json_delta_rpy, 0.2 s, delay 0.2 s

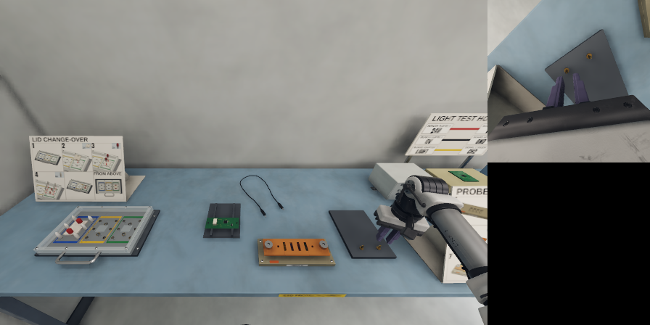R 597 -462 73, 0 0 -100, 34 94 0, 18. Base. Camera 258 2 609, 82 2 -57, 2 -100 0

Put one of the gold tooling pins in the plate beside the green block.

{"arm": {"position": {"x": -0.1, "y": -0.3, "z": -2.7}, "rotation": {"roll": -0.3, "pitch": 0.1, "yaw": 0.1}}}
